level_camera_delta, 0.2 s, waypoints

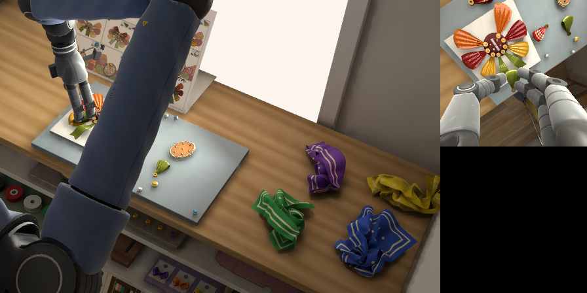R -250 1302 1313, 17 97 -15, 44 -21 -88, 17, tips 0 -25 177, 15 16 178, -15 12 178. Camera 1416, 6 73 68, 100 -8 0

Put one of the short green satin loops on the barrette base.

R509499504500519499485t500504499i500498499m500496498
